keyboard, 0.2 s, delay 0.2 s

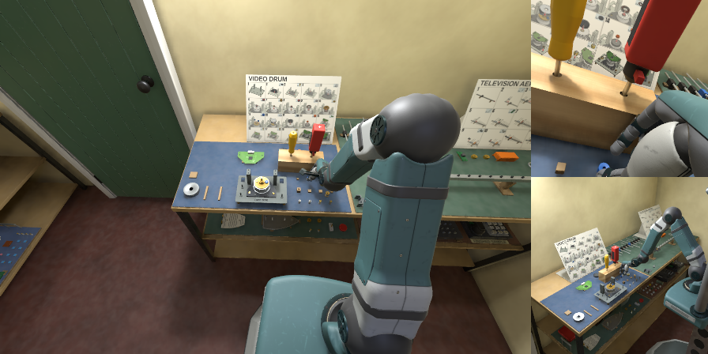R 187 694 534, -28 94 21, 42 -8 90, 10, tips 15 29 125, 15 64 125, 6 43 74. Base. Head 10 53. Camera 729, 0 80 60, 100 0 0

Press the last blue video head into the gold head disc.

> f6
